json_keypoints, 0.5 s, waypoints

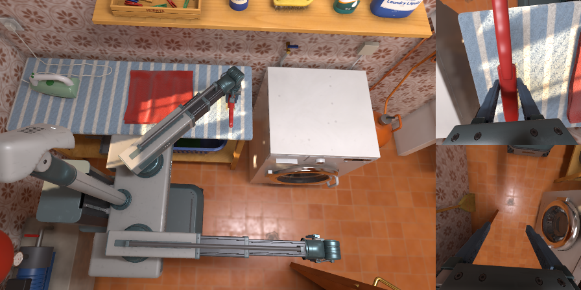R 793 -170 95, 0 0 -100, 0 100 0, 80. L 430 560 94, -1 -1 -100, -100 0 1, 36. Camera 348 -144 1400, 1 33 -95, 100 3 2
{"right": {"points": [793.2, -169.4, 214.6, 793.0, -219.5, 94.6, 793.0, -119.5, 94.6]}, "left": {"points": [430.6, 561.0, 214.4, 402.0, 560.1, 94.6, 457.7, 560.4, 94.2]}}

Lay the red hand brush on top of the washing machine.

{"right": {"points": [793.5, -169.6, 213.7, 793.3, -219.6, 93.7, 793.3, -119.6, 93.7]}, "left": {"points": [619.7, 525.7, 214.0, 609.0, 525.1, 94.1, 629.0, 525.2, 94.0]}}
